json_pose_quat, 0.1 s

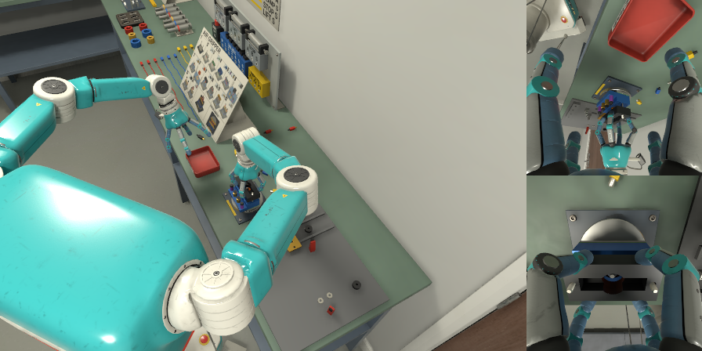R 526 -102 95, 0 0 -100, -100 -9 0, 65, tips 0 -38 122, 38 0 123, 0 40 123, -40 0 123. L 567 137 168, -8 -44 -90, 81 49 -32, 126, tips 0 73 123, 73 0 123, 0 -73 123, -73 0 123. Base. Camera -145 -409 1057, 59 22 -77, 39 -92 3
{"right": {"position": [0.526, -0.102, 0.095], "rotation": [0.001, 0.738, -0.675, 0.001], "gripper": 0.065, "thumb": [0.000, -0.038, 0.122], "index": [0.038, 0.000, 0.123], "middle": [0.000, 0.040, 0.123], "ring": [-0.040, 0.000, 0.123]}, "left": {"position": [0.567, 0.137, 0.168], "rotation": [0.066, 0.454, 0.861, -0.218], "gripper": 0.126, "thumb": [0.000, 0.073, 0.123], "index": [0.073, 0.000, 0.123], "middle": [0.000, -0.073, 0.123], "ring": [-0.073, 0.000, 0.123]}, "base": [0.000, 0.000, 0.000]}

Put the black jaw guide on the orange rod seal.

{"right": {"position": [0.526, -0.099, 0.095], "rotation": [0.003, 0.737, -0.675, 0.003], "gripper": 0.050, "thumb": [0.000, -0.021, 0.117], "index": [0.011, 0.005, 0.114], "middle": [-0.003, 0.010, 0.113], "ring": [-0.010, 0.006, 0.113]}}
